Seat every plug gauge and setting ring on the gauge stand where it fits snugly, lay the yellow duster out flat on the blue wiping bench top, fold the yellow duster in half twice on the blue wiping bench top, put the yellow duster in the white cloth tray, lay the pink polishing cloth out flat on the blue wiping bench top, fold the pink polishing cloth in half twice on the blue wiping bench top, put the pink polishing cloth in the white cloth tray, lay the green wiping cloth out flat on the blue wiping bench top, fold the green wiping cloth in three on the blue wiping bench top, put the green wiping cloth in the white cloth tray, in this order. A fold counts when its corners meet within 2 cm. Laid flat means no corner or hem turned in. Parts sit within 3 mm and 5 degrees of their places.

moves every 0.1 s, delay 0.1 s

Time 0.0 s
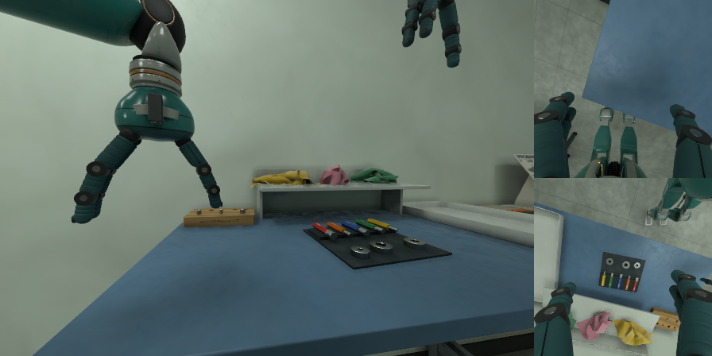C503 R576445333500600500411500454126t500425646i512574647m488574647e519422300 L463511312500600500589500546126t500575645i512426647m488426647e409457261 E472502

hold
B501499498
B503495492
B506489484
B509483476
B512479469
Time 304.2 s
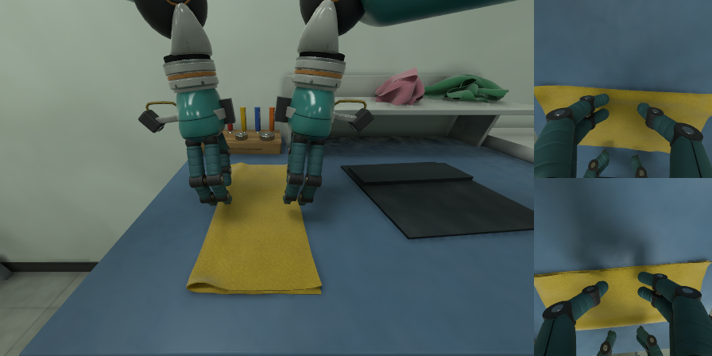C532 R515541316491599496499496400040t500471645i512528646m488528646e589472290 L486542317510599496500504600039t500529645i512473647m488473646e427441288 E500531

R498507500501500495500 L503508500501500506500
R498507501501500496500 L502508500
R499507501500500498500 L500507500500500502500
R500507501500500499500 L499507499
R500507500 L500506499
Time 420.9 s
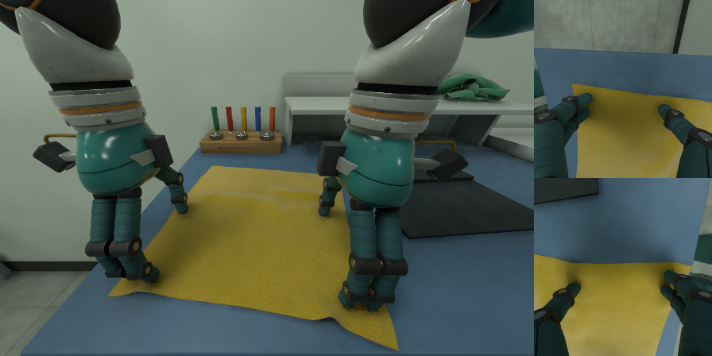C532 R527547292496600498500498400114t500431644i512565647m488561647e602473284 L469547296504600498501502600093t500558645i512449647m488446646e414438283 E500531

Rt500507502i500500501m500498500 Lt500503500
Rt500516503i500491502m500493501 Lt500502500i500486499
Rt500522503i500484503m500488502
Rt500521502i500485502m500488501 Lt500502500
Rm500492501 Lt500501500
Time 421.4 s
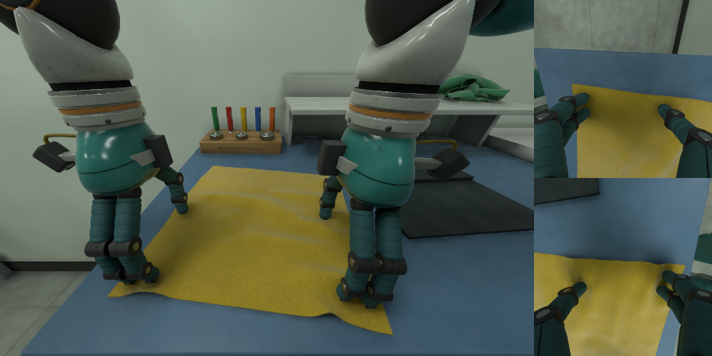C532 R527547293496600499500499400092t500446646i512558648m488551648e602473284 L469547297504600498501502600094t500557645i512445647m488446646e414438283 E500531

Rt500509501m500497500 Li500489498
Rt500504500i500496500 Lt500501500
Rt500501500i500497500m500501499 Lt500498500i500496499m500502500
R501505499498500500500t500500499i500497499 Lt500494500i500503500m500505500
R500504499497500500500 Lt500490501i500506501m500508501
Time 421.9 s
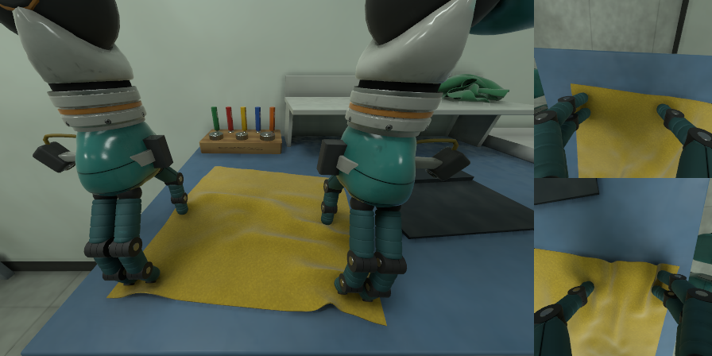C532 R527547292496600498500498400084t500450646i512554648m488549648e602473284 L469547297504600498501502600091t500555645i512445646m488448646e414438283 E500531

R500505499496500499500m500500499 Lt500492501i500505501m500506501
R500505500496500499500 Lt500494501m500503501
R501506500496500500500 Lt500497500i500503500m500500499
Lt500498500
hold
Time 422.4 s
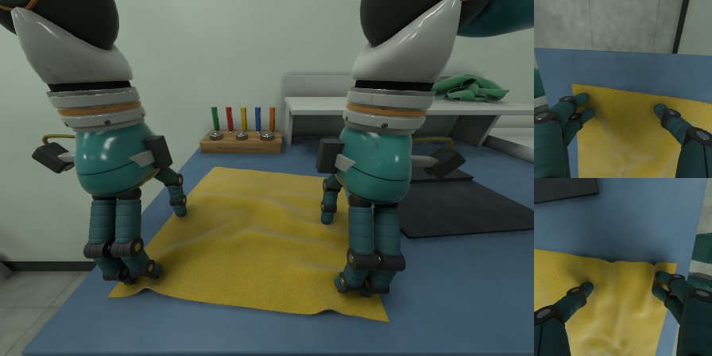C532 R527547293496600496499496400083t500450645i512552647m488549647e601473284 L469547296504600498501502600085t500552645i512446647m488453647e414438283 E500531

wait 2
R501506501t500498501i500501500m500502500
R501506504t500489503i500509501m500510502
R502507506t500479501i500515500m500519501
R502508507t500477500i500518500m500520500
Rt500483498i500514499m500515498e498501501
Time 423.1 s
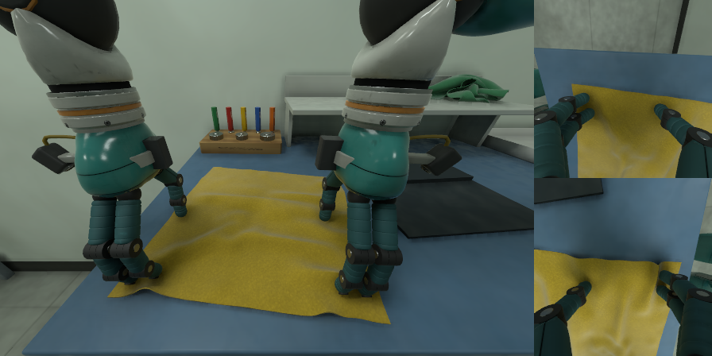C532 R527546294496600497500497400100t500442648i512560648m488559648e602473284 L469547296504600498501502600085t500552645i512446646m488452646e414438283 E500531

R502508502t500487497
Rt500491497
Rt500496498
Rt500501500m500501500
Rt500504501
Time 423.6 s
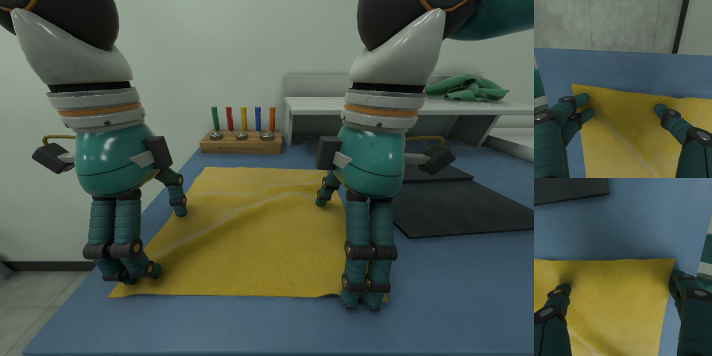C532 R527547295496600497500497400126t500419643i512574647m488573646e601472284 L469547296504600498501502600085t500552645i512446646m488452646e414438283 E500531

Rt500505502
R501500500498501499500t500506503 L499501500
R501495500t500508504 L499498501
R501490502500500500500t500508504 L500492503
R501487504501500500500t500504503 L500487505
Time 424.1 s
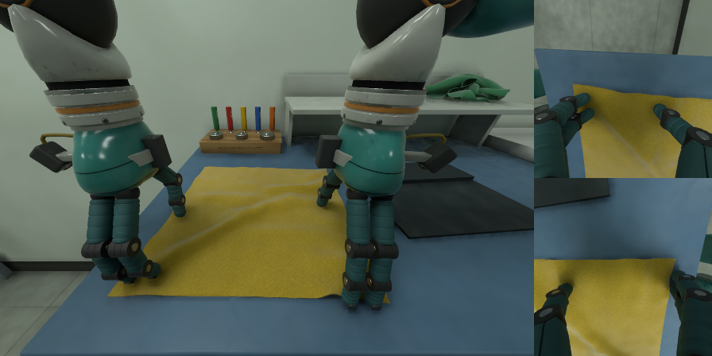C532 R528546295497600496499496400126t500423644i512574647m488574646e601472284 L469546296504600498501502600083t500551645i512448647m488452646e413437283 E500531

R502488508501500500500t500500501 L500488509t500505500i500498500m500494501
R503491513t500498499 L500492513
R504493515 L500494515m500495500
R505494514 L500494516
R504495511 L501495513
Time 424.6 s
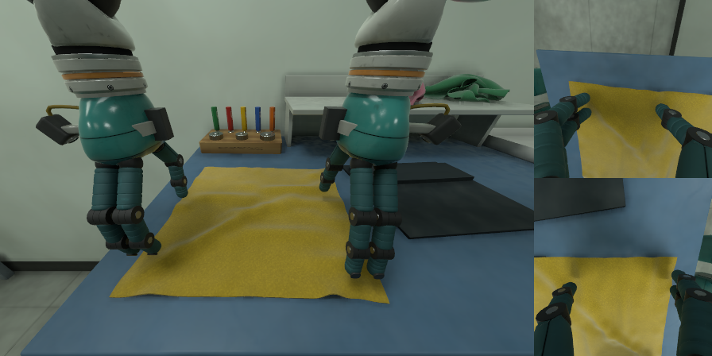C532 R529540301497600498499498400126t500425646i512574647m488574646e603468284 L469540303504600498501502600091t500555646i512447647m488447647e412436282 E500531

R502496508 L501497508
L500499504
hold
R500501500
hold
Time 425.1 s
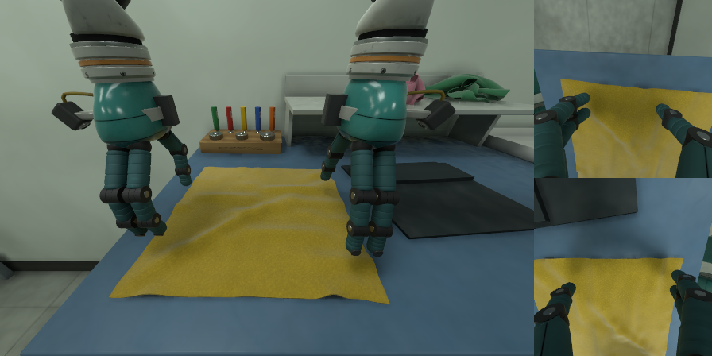C532 R530538304497600498499498400126t500425645i512574647m488574646e602467284 L469539306504600498501502600091t500555646i512447647m488446646e412436282 E500531

hold
hold
R500502500 L500502500
hold
L500502500
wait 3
R501501503t500509500i500491500m500491500 L499500503t500489500i500508500m500509500
R502501508t500513500i500488500m500488500 L499500508t500485500i500512500m500512500
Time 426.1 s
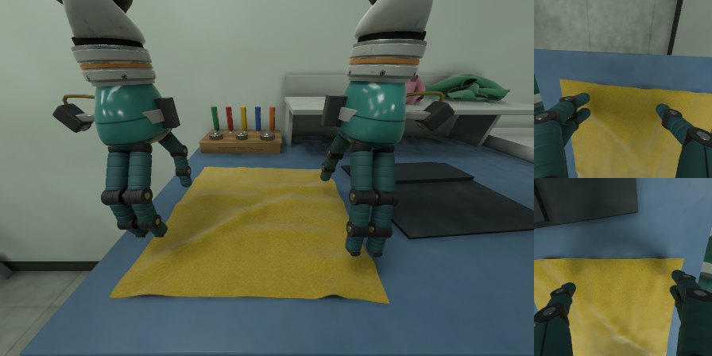C532 R530539304497600498499498400126t500425645i512574647m488574647e602467284 L469539306504600498501502600091t500555646i512447647m488447646e413436282 E500531

R502501511t500512500i500489500m500489500 L500501511i500512500m500512500
R503501513t500509499i500490499m500489499 L501502512t500494500i500512500m500512500
R503501513t500506500i500490500m500489500 L500501513i500512500m500512500
R503500512t500506500i500490500m500488500 L499501513t500498500i500512500m500512500
R503500510t500506500i500489500m500488500 L499501510t500492500i500505500m500505500
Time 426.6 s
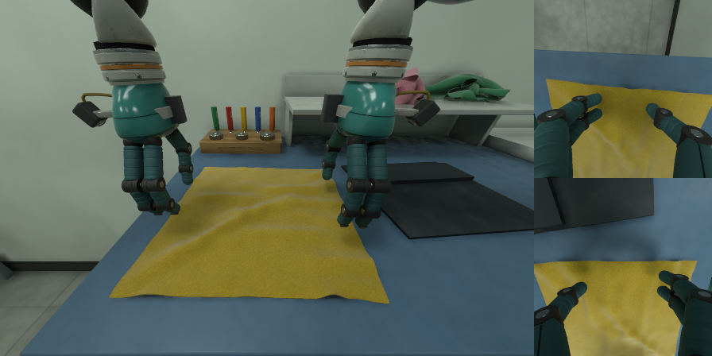C532 R532539311497600497499497400096t500442645i512555647m488554647e602468284 L469539312504600498501502600059t500541646i512465647m488465647e413438283 E500531

R503501509t500507500i500489500m500488500 L500501508t500488500i500505500m500505500
Rt500507500i500489500m500488500 Lt500497500
R500501502t500508500i500489500m500488500 Lt500494499i500509499m500508499
Rt500508500i500488500m500488500 L500500500t500497500i500501500m500501500
R500500500t500509500i500488500m500489500 Lt500491498i500504499m500504499
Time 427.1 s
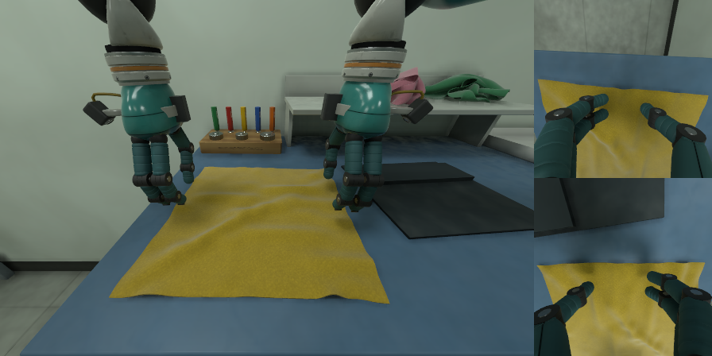C532 R532539314497600498499498400066t500453646i512537647m488535647e601468284 L469540315504600498501502600039t500531645i512474646m488474646e414439284 E500531

Rt500509500i500495500m500495500 Lt500499500i500498500m500498500
Rt500511500i500494500m500496500
Rt500512500
Rt500502499i500496499m500496499
Rt500506499i500493499m500493499
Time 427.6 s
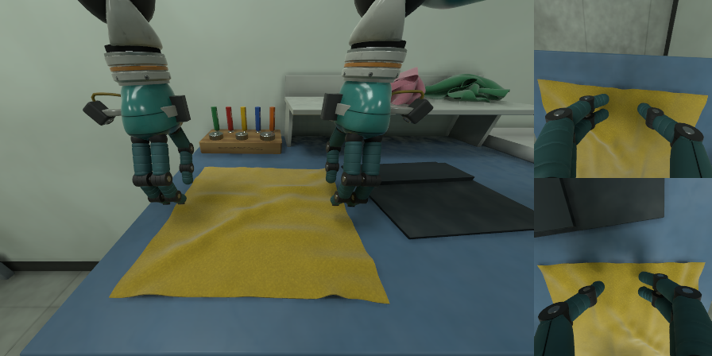C532 R532539314497600498499498400044t500467646i512529647m488528647e601468284 L469540315504600498501502600039t500529645i512473646m488473646e414439284 E500531

R500499500t500502500i500498500m500499500 L500499500
Rt500508499i500495499m500497499
Rt500502500i500503500m500504500
hold
Rm500503501
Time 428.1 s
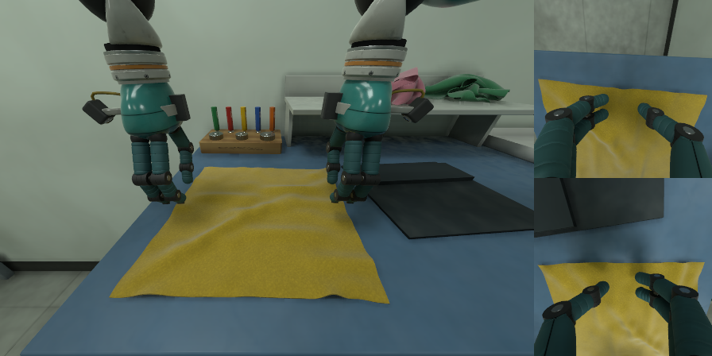C532 R532539314497600498499498400036t500472645i512525646m488526646e601468284 L469539315504600498501502600039t500529645i512473646m488472646e414439284 E500531

R500502500t500499501 L500502500
R501504500 L501504500
R502506499500501500500 L501506500
R502508499 L501507500500501500500
R502509498499501500500 L501508500
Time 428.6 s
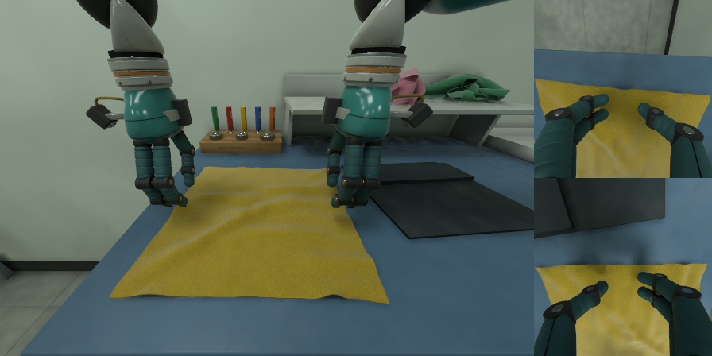C532 R533541313497600498498498400040t500471646i512528646m488528647e602469284 L469542315504600498502502600039t500529645i512473646m488472646e415440284 E500531

R502509498499501500500 L501509500499501500500
R502509499 L500509500e505503503
R502509499500501500500 L501509499500501500500
R501508499 L501508499
R500508499 L500507499
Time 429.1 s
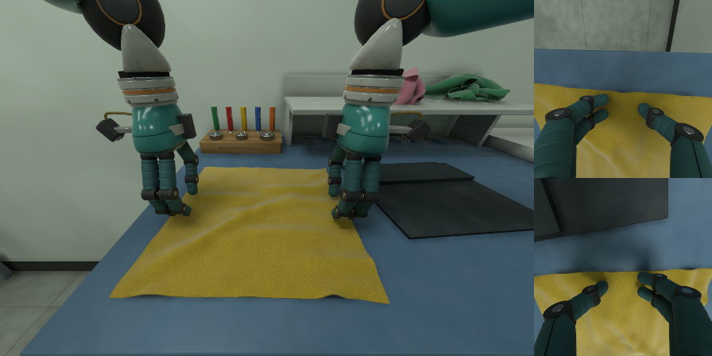C532 R534545313497600497497497400040t500471646i512528646m488528647e602471284 L470546315504600497503503600039t500529645i512473646m488472646e416442285 E500531

R500505500 L500505500
hold
R500503500
Lt500501501
Rt500499500 Li500499501
Rt500504500i500496500m500495500 Lt500496501i500504501m500504501
hold
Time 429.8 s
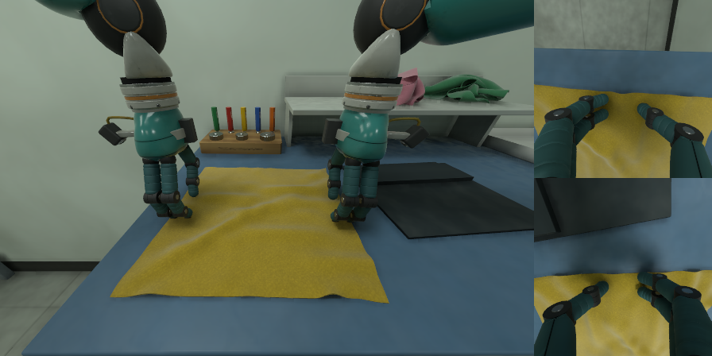C532 R534547313497600498497498400038t500472645i512527646m488527647e602472284 L470547315504600498503502600038t500528645i512472647m488473646e417443286 E500531

Ri500496500m500495500 Lt500496500i500505500m500504500
Rt500504500i500496500m500495500 Lt500495500i500505500m500506500
Rt500504500i500496500m500495500 Lt500495500i500505500m500506500
Ri500496500m500495500 Li500505500m500505500
Rt500504501i500496500m500495500 Lt500496500i500505500m500506500
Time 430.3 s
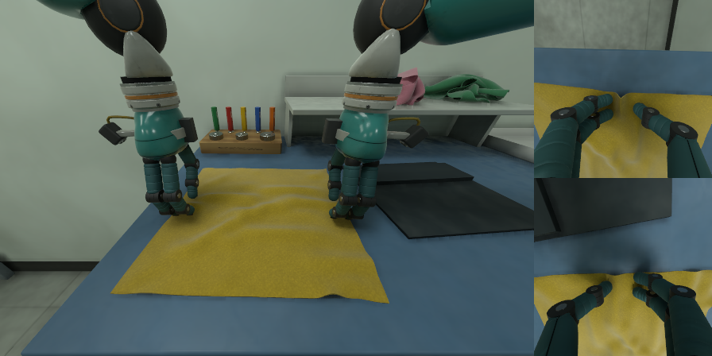C532 R534547313497600498497498400027t500477645i512522646m488520647e602472284 L470547315504600498503502600025t500522645i512479646m488480647e417443286 E500531

Ri500496500m500495500 Lt500496500i500505500m500506499
Rt500503501i500496500m500495500 Lm500505500
Rt500504500i500496500m500495500 Lt500497501i500504501m500505500
Rt500505500i500496500m500495500 Lt500497501i500504501m500505500
Ri500496500m500495500 Lt500497501i500504501m500505500
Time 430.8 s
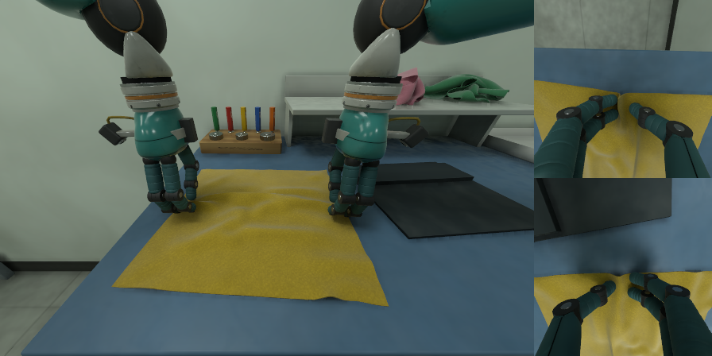C532 R534547313497600498497498400014t500483645i512516646m488512647e602472284 L470547315504600498503502600012t500516645i512485646m488488647e417443286 E500531

Rt500504500i500496500m500495500 Lt500496500i500505500m500505500
Rt500504500i500495500m500495500 Lt500496500i500505500m500505500
Rm500495500 Lt500496500i500505500m500505500
Rt500503501i500495500m500494500 Lt500496501m500505500
Rt500503500i500495500m500494499 Lt500501500i500504500m500506499
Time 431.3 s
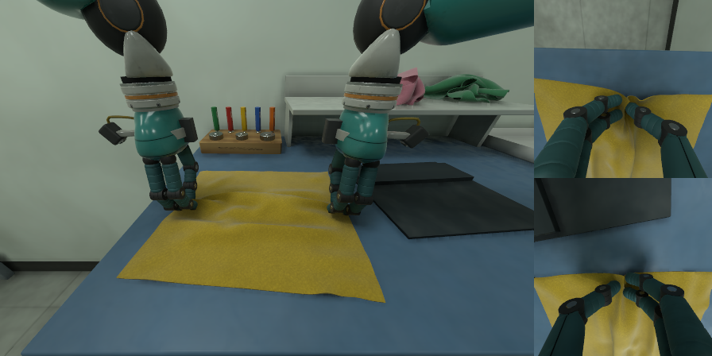C532 R534547313497600497497497400003t500488645i512510646m488506647e602472284 L470547315504600498503502600002t500511645i512492646m488494647e417443286 E500531

Rt500504500i500495500m500494499 Li500505500m500506499
Rt500502500i500495500 Li500505500m500506499
Rt500499500i500495500m500497499 Li500504500
Ri500495500 Li500504500
Rt500501500i500499500m500497499 Lt500498500i500501500m500503499
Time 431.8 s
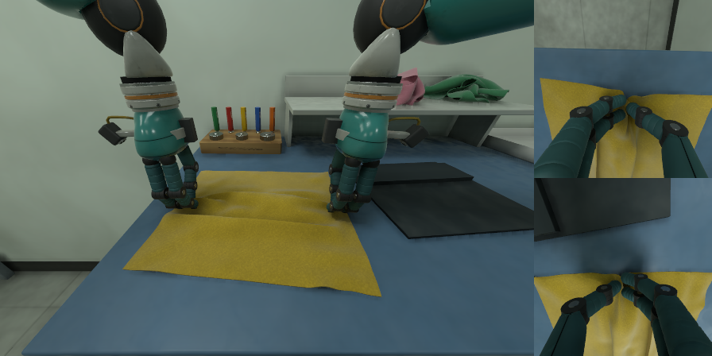C532 R534546313496600497497497400000t500489645i512505647m488505648e602472284 L470547315504600497503502600000t500514645i512497646m488497647e417443286 E500531

Rt500505499i500498499m500494498 Lt500495498i500503498m500506497
Rt500508497i500496497m500492496 Lt500492497i500505497m500508496
Rt500509496i500494497m500491496 Lt500492497
R500501500
R499499500500500499500
R498497500501500499500
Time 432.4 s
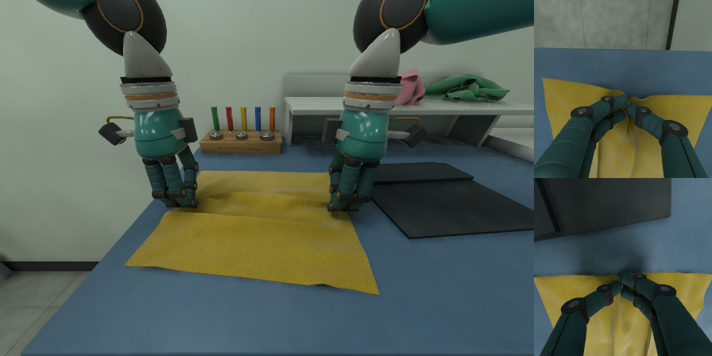C532 R534546313497600497497497400000t500490645i512503646m488503647e602472284 L470547315504600498503502600000t500512645i512499645m488498647e417443286 E500531

R498496500501500499500t500508497
R499496500
hold
hold
R500501500
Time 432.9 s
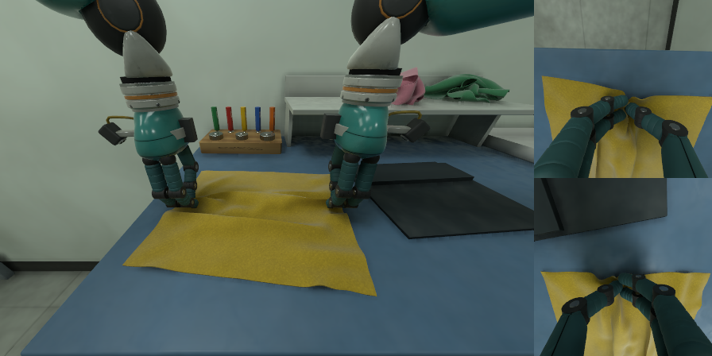C532 R533545313498600498496498400000t500491645i512502646m488503647e602471284 L470547315504600498503502600000t500512645i512499645m488498647e417443286 E500531

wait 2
R499500499t500506497i500498498m500495497
R498500499t500497499i500507500m500505499
Rt500487500i500518501m500517500
R499500500t500483501i500522501m500521500
Ri500517501m500518500
R500500500m500510500
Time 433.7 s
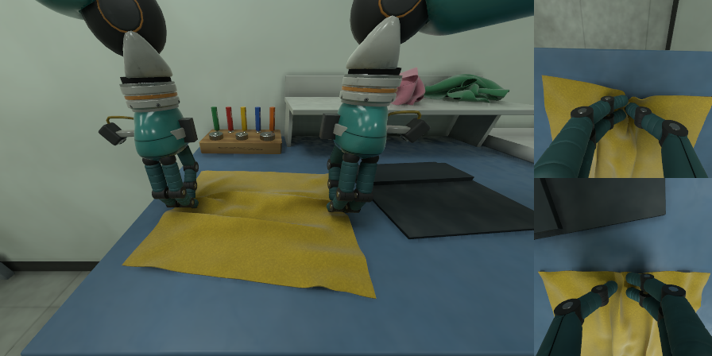C532 R533545312498600498496498400018t500481645i512516646m488515647e601471284 L470547315504600498503502600000t500512645i512499645m488498647e417443286 E500531

hold
hold
R498501499500501499500t500498500i500503500m500503500
R497501497500502499500i500502500
R496501496500503500500m500502500
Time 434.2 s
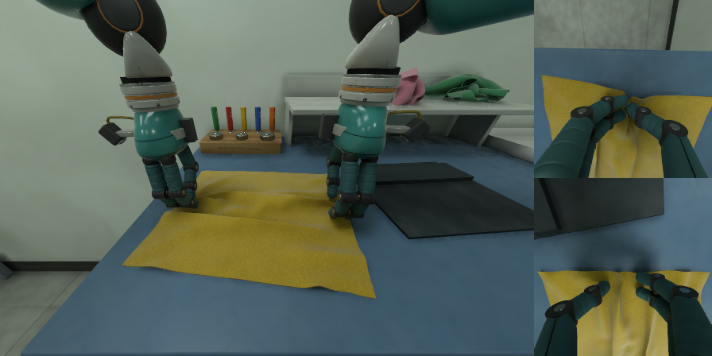C532 R532545311499600498495498400037t500473645i512526647m488526647e601471285 L470547315504600498503502600000t500512645i512499645m488498647e416443286 E500531

R496502496500503500500
R497505498
R499507499
R500506500
hold
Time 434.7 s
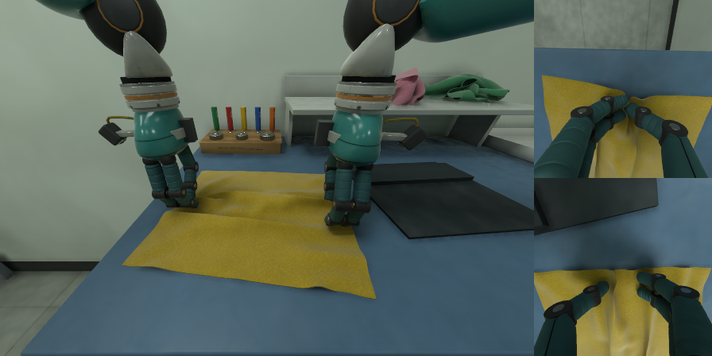C532 R531547310499600499492498400038t500472645i512527647m488527647e600472285 L470547315504600498503502600000t500512645i512499645m488498647e417443286 E500531

R500502500
hold
Rt500499500
hold
Rt500503500i500496500m500496500
Rt500504500i500495500m500495500
R499502501m500495500
Rt500504500i500495500m500495500
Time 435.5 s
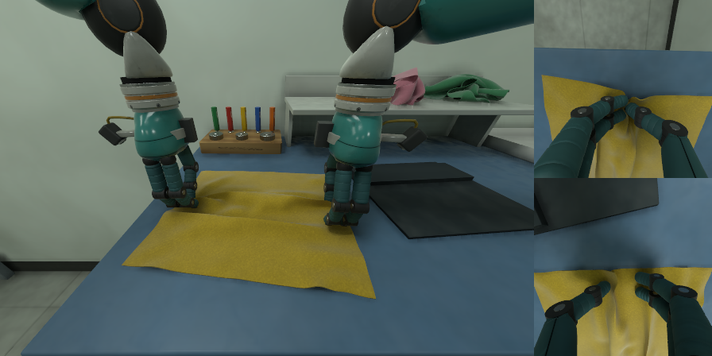C532 R531547310499600499492499400031t500475645i512523646m488523647e600472285 L470547315504600498503502600000t500512645i512499645m488498647e417443286 E500531

Rt500504500i500495500m500495500
R500503500m500495500
R500503501t500504500i500495500m500495500
Ri500496500m500495500
R499502500t500504500i500496500m500495500
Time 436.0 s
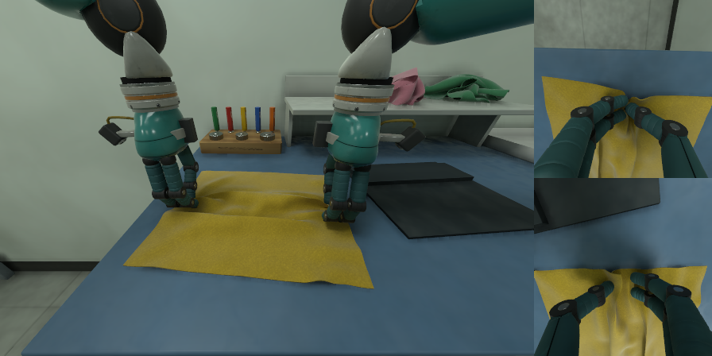C532 R531547311498600499492499400021t500480645i512517646m488517647e600472285 L470547315504600498503502600000t500512645i512499645m488498647e417443286 E500531

Ri500495500m500495500
Rt500504500m500495500
R499502500t500504501i500496500m500495500
Ri500496500m500495500
Rt500504500i500496500m500495500
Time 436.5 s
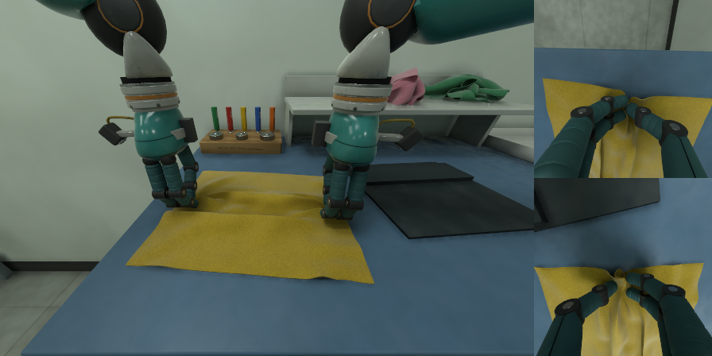C532 R530547311499600499492499400010t500485645i512512646m488511647e599472285 L470547315504600498503502600000t500512645i512499645m488498647e417443286 E500531

Rt500505500i500495500m500495500
R500503499t500505500i500495500m500494500
Rt500505500i500495500m500494500
Rt500500499i500494500m500493500
Rt500500499i500494499m500494499
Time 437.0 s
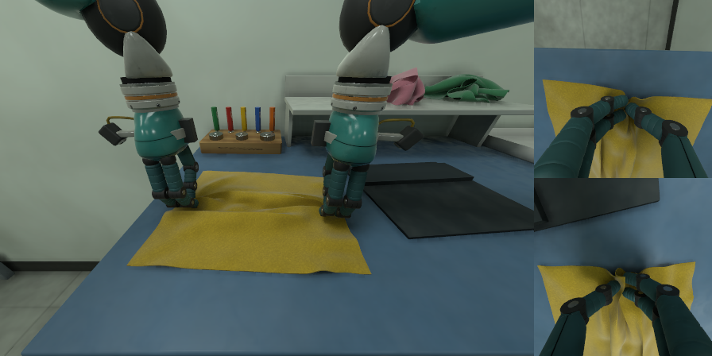C532 R530546311498600499492499400002t500487646i512507648m488505648e599472285 L470547315504600498503502600000t500512645i512499645m488498647e417443286 E500531

Ri500493499
Rt500506498i500497498m500496497
R501503501t500510497i500495497m500493497 Lt500491497i500505498m500509496
R501501501t500515494i500492495m500490495 L499502500t500487494i500508496m500512494
R501499500t500518492i500488494m500487493 L499500500
R501498499 Lt500487494m500512494
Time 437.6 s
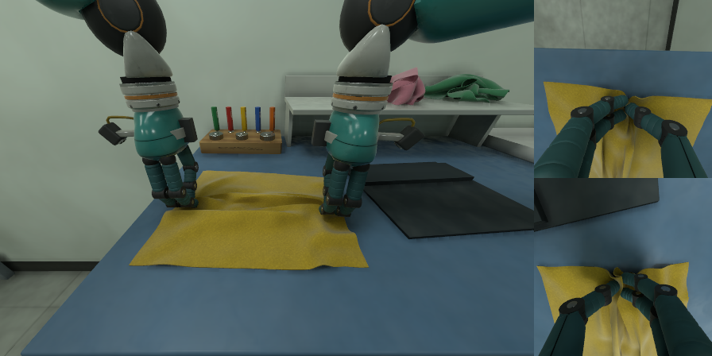C532 R530546310499600499492498400000t500488646i512505646m488502647e599472285 L470547315504600497503503600000t500511644i512499645m488499646e416443286 E500531

Rm500488494
R500500500
hold
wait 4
R500502500
Re500497501
